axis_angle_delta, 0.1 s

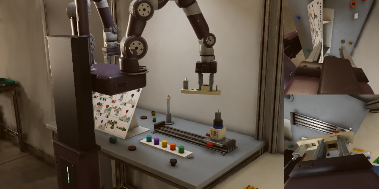R 357 -361 273, 0 1 -100, 46 -89 -1, 38. L 296 245 322, 0 0 -100, 100 -8 0, 62. Base. Camera -906 -1213 623, 68 69 -24, 71 -71 -3

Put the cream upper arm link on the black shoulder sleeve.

right position: -1.6 -5.0 -0.6; rotation: -0.05 0.00 -1.00 15.8; gripper: 2.8
left rotation: 0.78 0.63 -0.01 0.1
base: 0.0 0.0 0.0
